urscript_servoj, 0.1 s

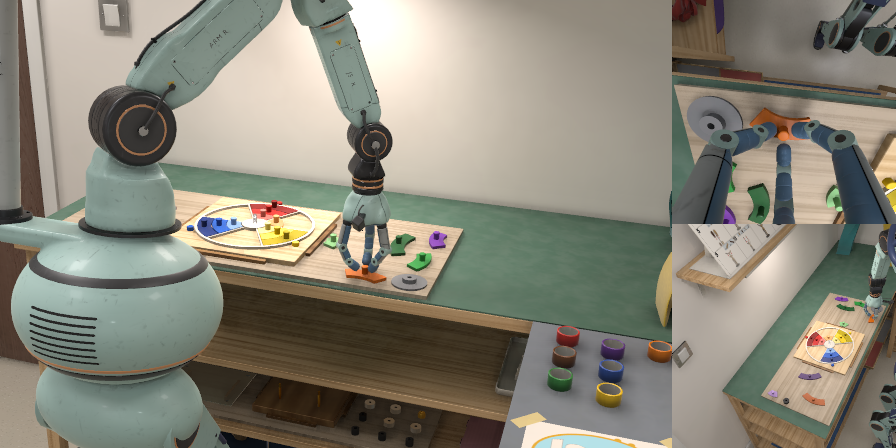R joints 44 38 116 16 21 -126, 281 -310 39, -1 0 -100, 40 92 0, 21, tips 0 -18 147, 16 9 146, -16 9 146. Torso joints 266. Base. Camera -1238 -747 734, 89 29 -36, 32 -95 2
servoj([0.7738, 0.6623, 2.0325, 0.2834, 0.3591, -2.1969])
rq_move(218)
set_thumb([0.000, -0.018, 0.147])
set_index([0.016, 0.009, 0.146])
set_middle([-0.016, 0.009, 0.146])
set_torso([0.266])
set_base([0.000, 0.000, 0.0000])

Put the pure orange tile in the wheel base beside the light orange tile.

servoj([0.7715, 0.6804, 2.0280, 0.2952, 0.3436, -2.2072])
